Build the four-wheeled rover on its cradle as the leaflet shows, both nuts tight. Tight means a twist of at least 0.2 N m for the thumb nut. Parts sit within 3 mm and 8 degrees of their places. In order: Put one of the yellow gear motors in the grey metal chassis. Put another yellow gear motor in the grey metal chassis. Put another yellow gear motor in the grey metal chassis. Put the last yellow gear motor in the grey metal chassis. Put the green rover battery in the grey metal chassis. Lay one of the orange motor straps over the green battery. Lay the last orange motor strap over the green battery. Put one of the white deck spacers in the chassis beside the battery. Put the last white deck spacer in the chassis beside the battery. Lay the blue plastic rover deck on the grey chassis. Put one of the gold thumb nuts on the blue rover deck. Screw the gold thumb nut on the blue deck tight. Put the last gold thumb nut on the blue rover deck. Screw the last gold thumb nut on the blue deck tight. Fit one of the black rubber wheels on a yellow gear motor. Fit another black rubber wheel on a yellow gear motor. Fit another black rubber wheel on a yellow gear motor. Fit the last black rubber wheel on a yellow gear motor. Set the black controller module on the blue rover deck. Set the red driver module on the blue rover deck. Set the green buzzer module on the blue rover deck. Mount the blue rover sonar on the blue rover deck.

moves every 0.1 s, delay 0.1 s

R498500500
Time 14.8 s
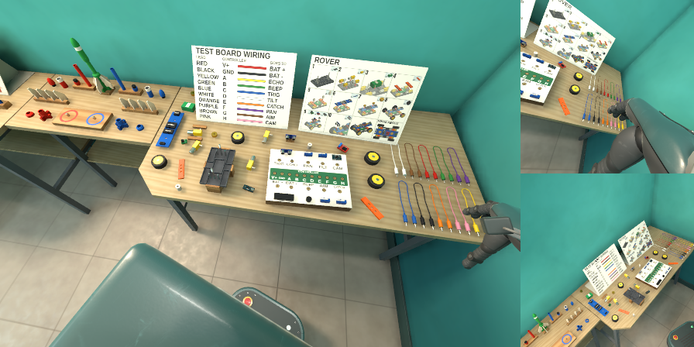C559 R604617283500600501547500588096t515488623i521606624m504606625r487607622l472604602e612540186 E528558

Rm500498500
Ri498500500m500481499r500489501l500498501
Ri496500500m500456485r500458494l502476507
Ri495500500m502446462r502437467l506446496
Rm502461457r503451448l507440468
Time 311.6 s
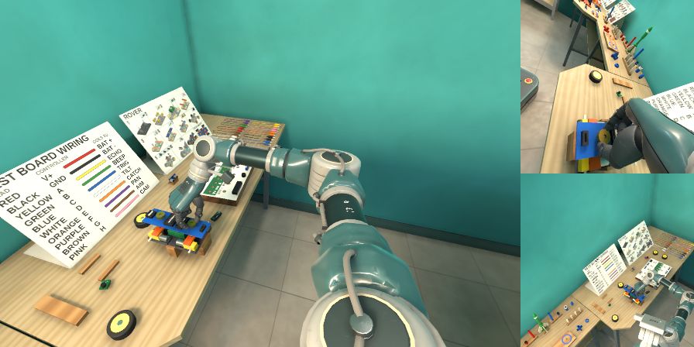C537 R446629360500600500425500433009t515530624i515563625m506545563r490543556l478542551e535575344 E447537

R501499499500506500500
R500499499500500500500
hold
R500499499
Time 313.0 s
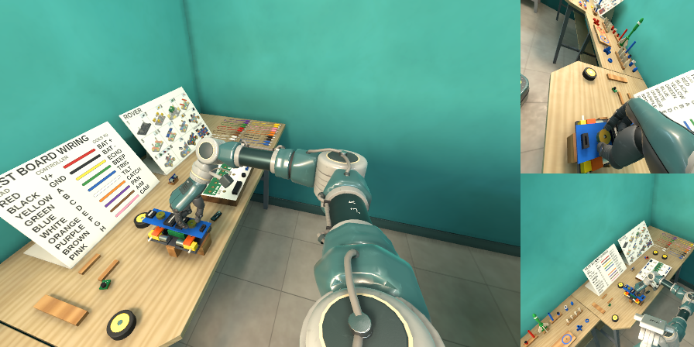C537 R446629360500600500418500442009t514530624i515563625m506545563r490543556l478542551e538575343 E447537

hold
hold
hold
Rt511530488
R500499499501499500500t506516495i502486495
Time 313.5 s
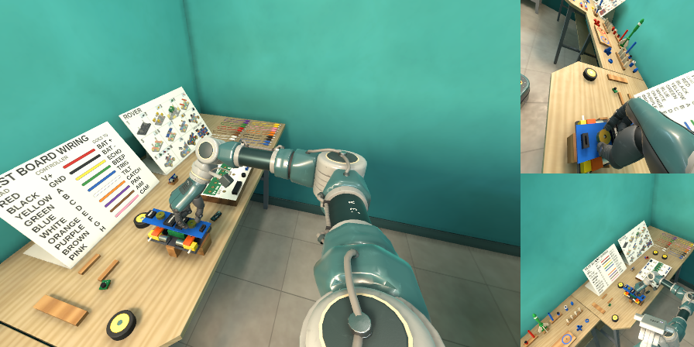C537 R446629360500600499419500441009t514530624i515563625m506545563r490543556l478542551e538575343 E447537

R501499499501496500500t499500500i500499500
R501499498500496500500t500499500i500501500
R500499499500498500500t500498500i500501500
R500497499500488500500t501498500i500501500
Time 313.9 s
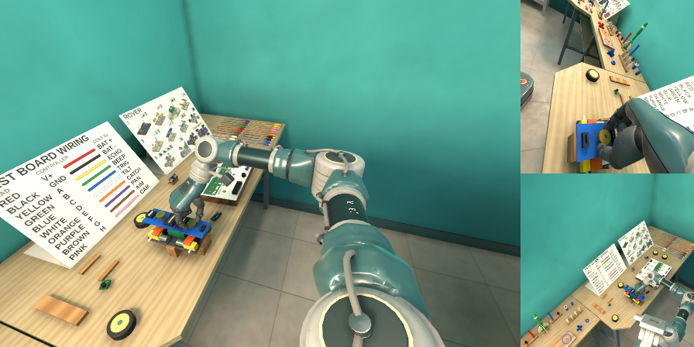C537 R447629360500600500422500438013t513528624i515566626m506545563r490543556l478542551e537575343 E447537

R500493499501468500500t501498500i500502500
R499492499501452499500t501496500i500504499m500499504r500498503l500499503
R499496499500445499500i500505499r500499503e443501503
R500500498499455499500i500502500m500500506r500498507l501498506e454500500
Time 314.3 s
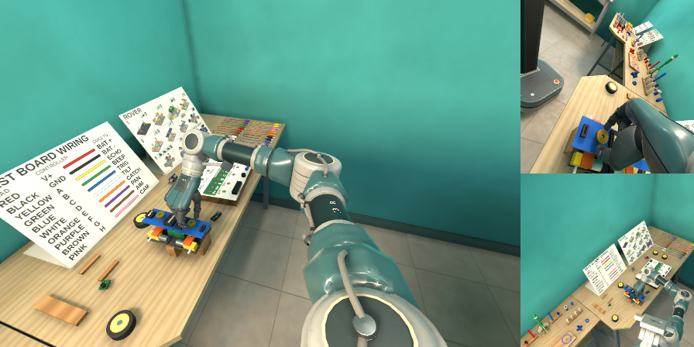C537 R446627360500600501462501407017t515525624i515569625m506544565r490542558l478541553e525577344 E447537

R501504498500477499500m500500506
R502506498m500500503r500500503l500500503
R501503498500499500500m500500502r500500502l500500502
Rm500500502r500500502
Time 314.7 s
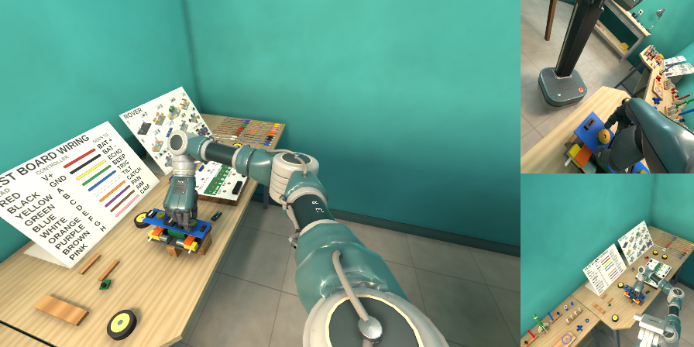C537 R447629360500600500492500400019t515523624i515571625m506544570r490541563l478540558e514577344 E447537

hold
Rm500500502l501500501
Rm500500502r500499501
Rm500500502
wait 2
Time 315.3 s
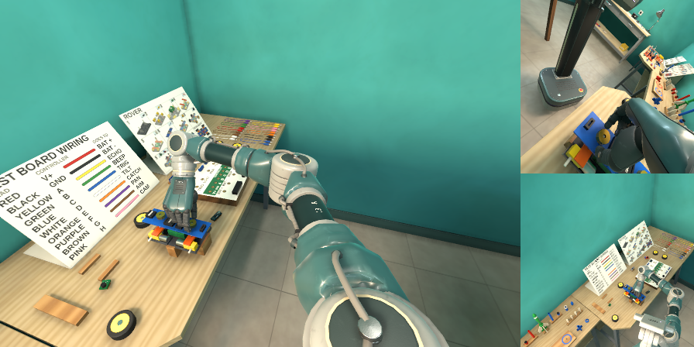C537 R446629360500600500492500400019t515523624i515571625m506543574r490540566l479539560e514577344 E447537

Rt500504500i500494500
R500500499t500510500i500490500
Rt501508499i501491498m500500499r500500499l500500499
Rt502520493i503479492m500500497r500500497l500500498
Rt504532486i506467484l501500497
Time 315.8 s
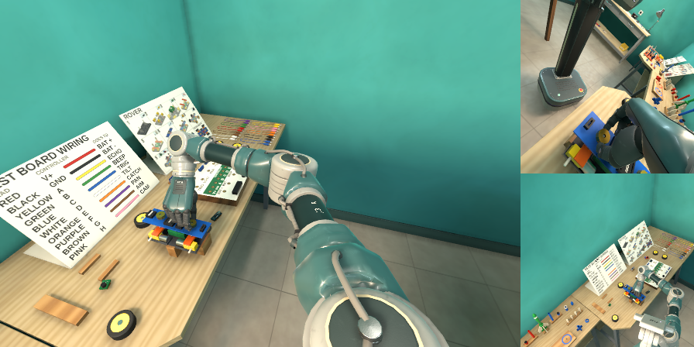C537 R446629360500600500492500400011t515529624i515565625m506543573r490540565l479539559e514577344 E447537

Rt504535483i507465482m500500497r500500497
Rt505536484i507464482m500500497r500500497l501501497
Rm500500497r500500497
Rm500500497r500500497l500500498
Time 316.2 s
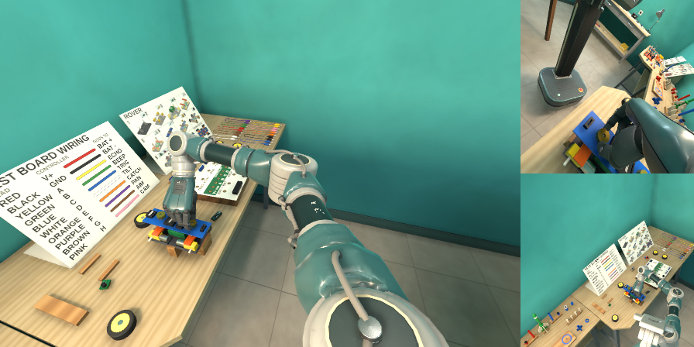C537 R446629360500600500492500400008t514531623i515564625m506544569r490540561l479540555e514577344 E447537

Rt506536483m500500497r500501497l500500498
hold
Rm500500497r500501498l500501498
R502499498500502500500
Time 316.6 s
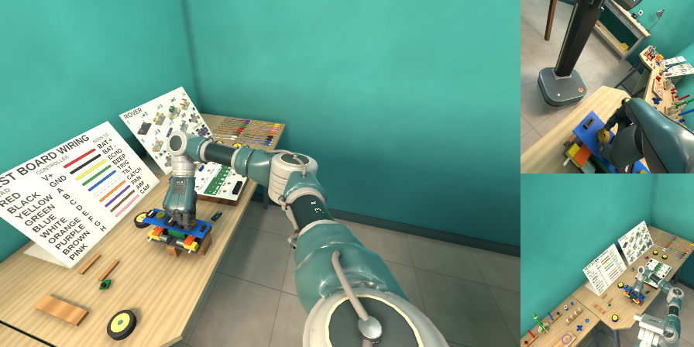C537 R446629360500600500492500400008t514531624i515564625m506544566r490541558l479540553e514577344 E447537

R502499498500507500500
R502499499500510499500m500501498r500501499l500501499
R501499499500511499500
R501499499501512500500
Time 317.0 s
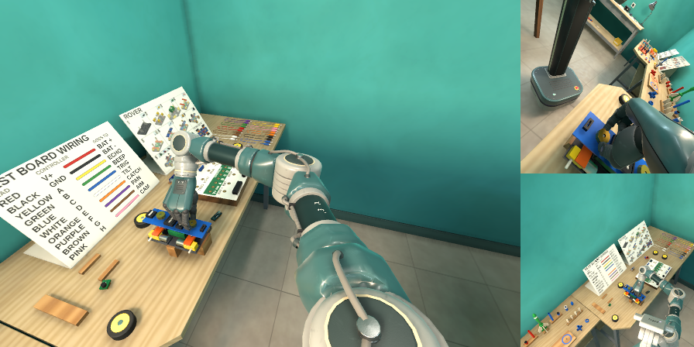C537 R446629360500600500482500402008t512531623i516564625m506544563r490541557l478541552e516578344 E447537

R501499499501512500500r500501499
R501499499500511500500
R501499499500511500500t511535483r499501499
R501499499500512501500
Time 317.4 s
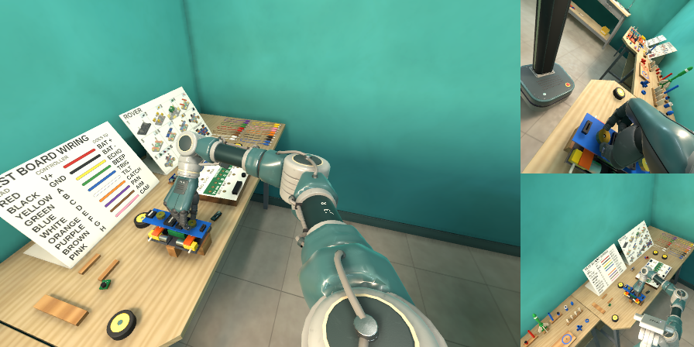C537 R446629360501600500467500406008t509531623i516564625m506545563r490542556l478542551e520578345 E447537

R501499499500512501500t513536483e512497500
R500499499501510500500
R500499499501507500500t514536483
R500499499500505500500i505466483
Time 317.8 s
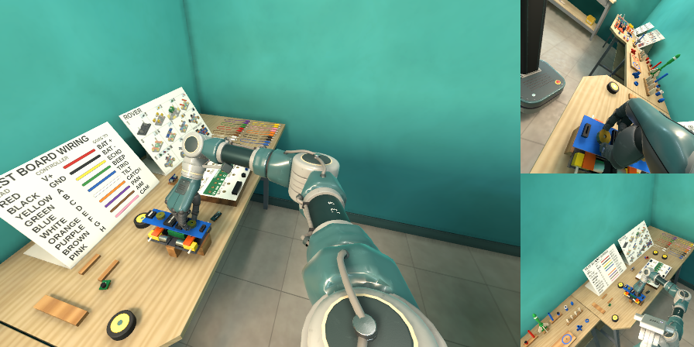C537 R446629360500600501453501412008t509531623i517563625m506545563r489543556l478542551e525577345 E447537

R500499499500505500500
R500499499500505500500t515535483
R500499499500504501500
R500499499501504500500
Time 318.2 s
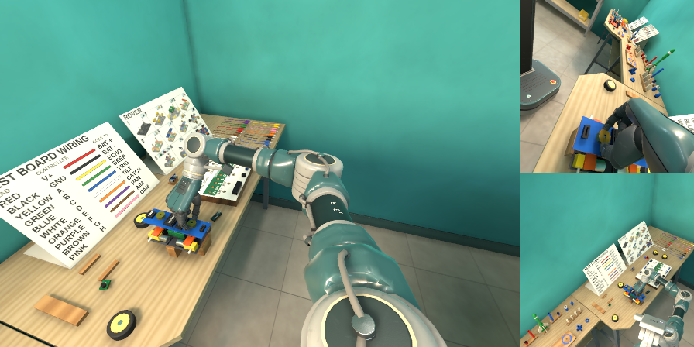C537 R446629360500600500448500415008t509531623i517563625m506545563r489543556l478542551e527577344 E447537

R500499499501505500500t517535483i505467484
R500499499500505500500
R500499499500504500500
R500499499500504500500i506468485
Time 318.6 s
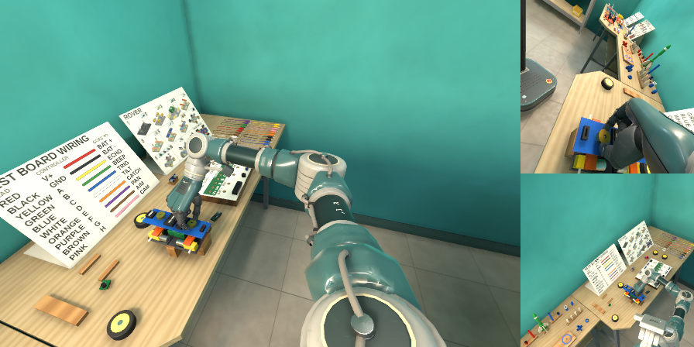C537 R446629360500600500443500418008t511531623i516563625m506545563r489543556l478542551e528577344 E447537

R500499499500505500500
R500499499501505500500t516535483i506469486
R500499499501504500500
R502500497500504500500t512532485i506471487
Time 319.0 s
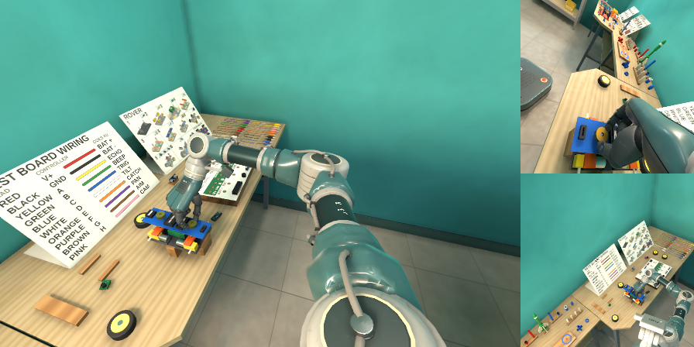C537 R446629361500600501438501421007t517532623i515563625m507545562r489543556l478542551e530577344 E447537

R504500496500504500500t509532485
R504500496500504500500
R503501496499504499500t509531485
R502501496499506499500
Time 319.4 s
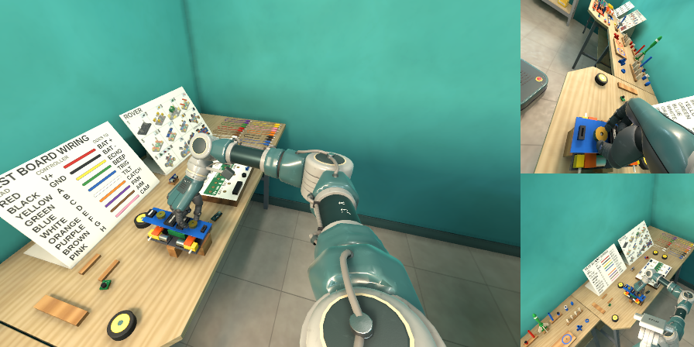C537 R446629361499600501434500425007t516532623i515563625m507545562r489543556l478542551e532577344 E447537

R502501496500508499500
R503501496500510500500
R504501495500511500500t507528487
R503501495500509499500
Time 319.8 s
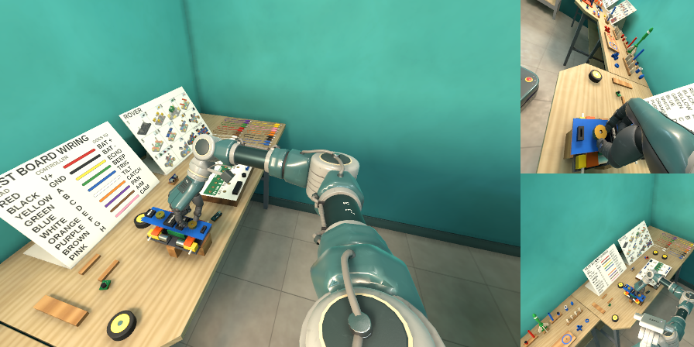C537 R446629361499600501425500433004t517534622i515562624m507545562r489543556l478542551e535576343 E447537

hold
hold
hold
R500499498500500500500
hold
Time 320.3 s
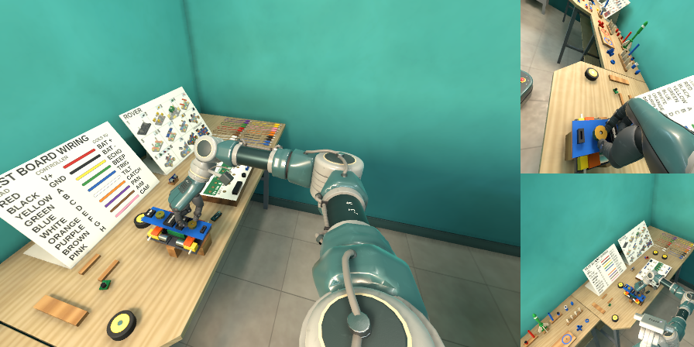C537 R446629361500600501422500438004t516534622i515562624m507545562r489543556l478542551e537576343 E447537

R501499498
hold
R500499498500500500500
hold
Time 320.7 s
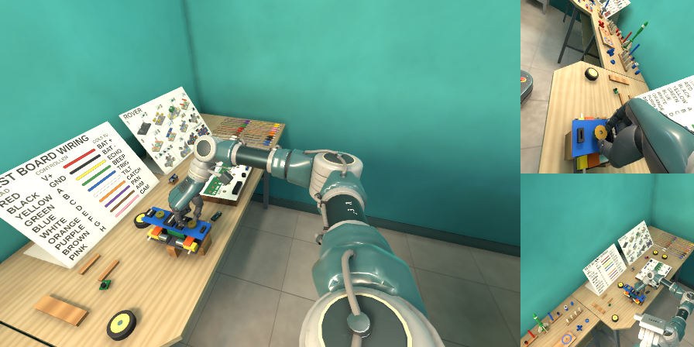C537 R446629361500600501422501437004t516535622i515562624m507545562r489543556l478542551e536576343 E447537

hold
R501499498
Rt508527488i505473488
R500499498500500500500
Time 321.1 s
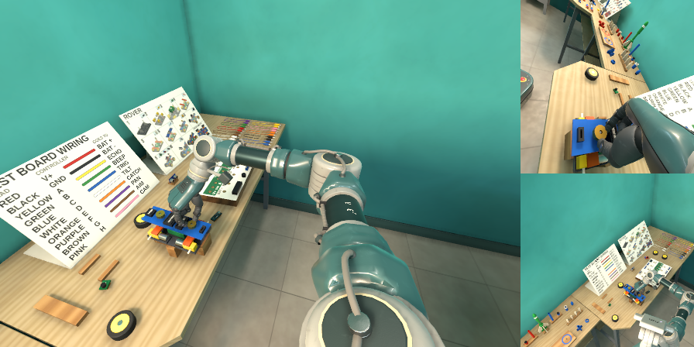C537 R446629361500600501422501437003t517535622i515562624m507545562r489543556l478542551e535576343 E447537

hold
hold
hold
R503500496500497500500t504517494i502483494
R504501494499494500500t501503499i500497499
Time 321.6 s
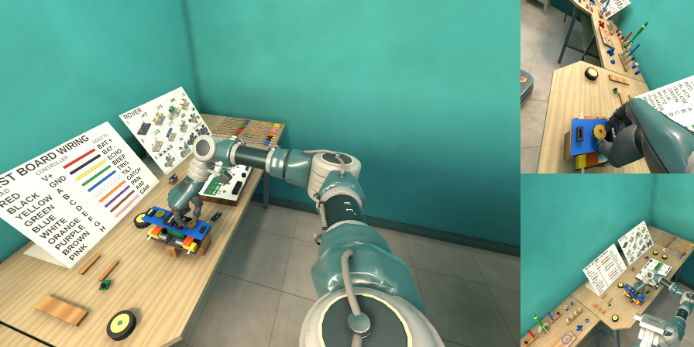C537 R445629361500600501422501437003t518535622i517562625m507545562r489543556l478542551e535576343 E447537

R504501494499491499500t500499500i500501500
R504501495499488499500t501499500i501501500
R503501496500486499500t501498500i501500500
R502501497500486500500t501498500i501499500
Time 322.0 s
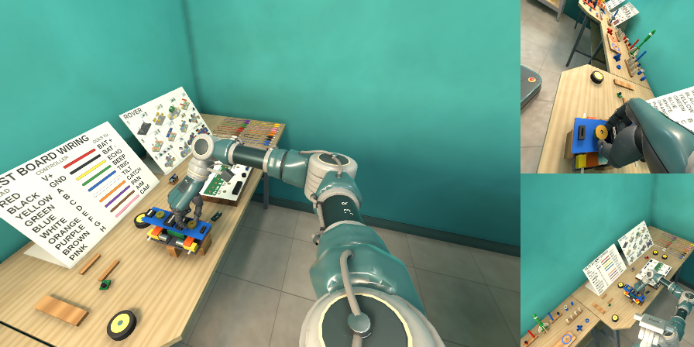C537 R446629361500600500430500428008t516532623i515566625m507545562r489543556l478542551e533577343 E447537

R501500498500486500500t501495500i500502499m500499503r500499502l500499502
R500500498500486500500t501494501i500504500m500499506r500499504l501498503
R500499498500486499500t499494501i499505500m500500507r501497505l501498506
R500499498500488499500t498497501i499503500m500500506r500499506l500500504
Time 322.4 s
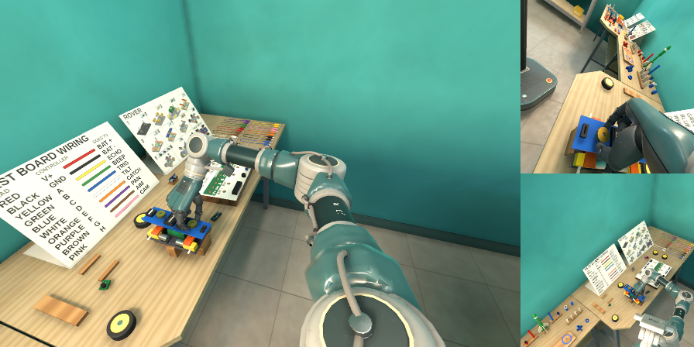C537 R446629360500600500447500415015t517526623i516569625m507544566r490542558l478541553e527578344 E447537

R500499499500493500500i499499500m500500505l500500503
Rm500500504r500501503l500500502
Rr500500502
Rr500500502
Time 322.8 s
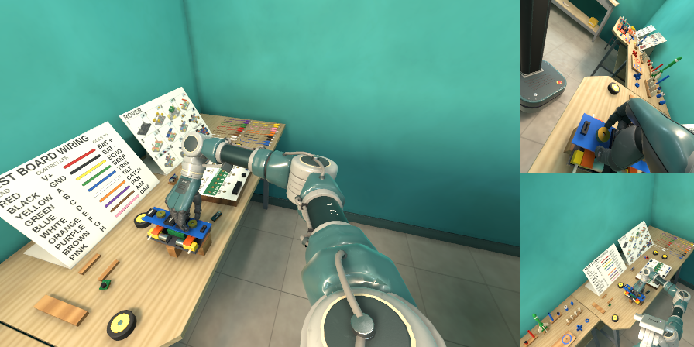C537 R446629360500600500457500410019t515523624i515570625m507543573r490540564l478540558e524579344 E447537

R500500498t500503500i500497500l501499501
R500499497t500505500i500495500
R501499496t500505500i500495500
Rt500505500i500495500
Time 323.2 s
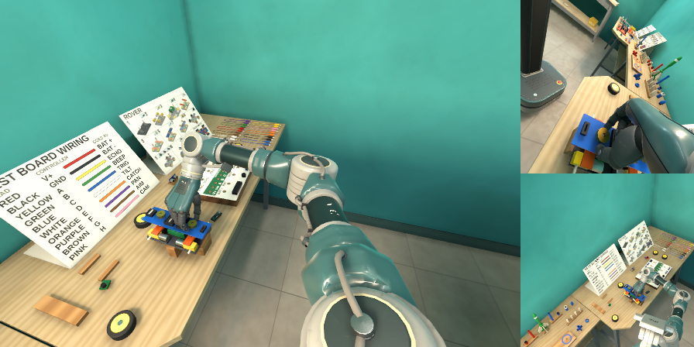C537 R446629360500600500457500410013t515527624i515567625m507544574r490540566l479539559e524579344 E447537

Rt500499500i500495500
R500499498t501504499i501496499
Rt502511497i502490497m500500498r500500498l500501498
Rt502519494i503484494m500500497r500500497l501500497
Rt502520494i503483494m500500497r500500497l501500497
R501499498m500500497r500500497l501500498
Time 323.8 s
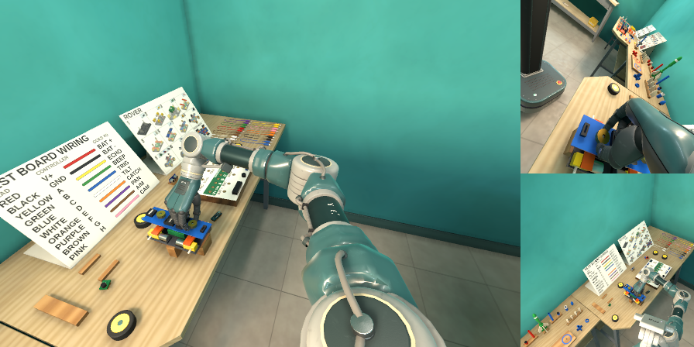C537 R446629360500600500456500410010t515528624i516563625m507544572r490540564l479539558e524579344 E447537

R502499498i502483494m500500497r500500497l500500498
R503499498m500500497r500500497l500500498
R503499498m500500497r500500497l500500498
R503499498
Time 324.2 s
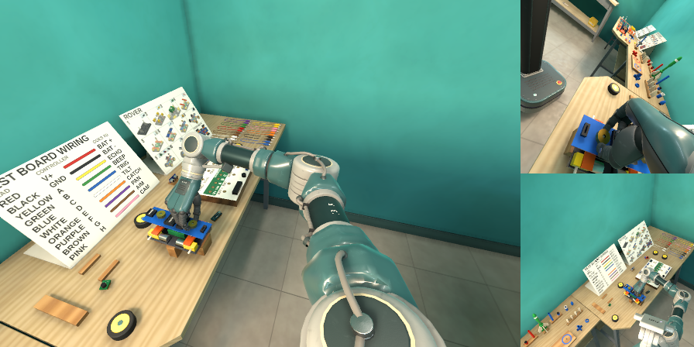C537 R447629360500600500456500410010t514529624i515563625m507544568r490540561l479539555e525579344 E447537

R503499497m500500497r500501497l500501498
R503499497
Rt504519494m500500497
R503499498m500501498r500501499l500501499
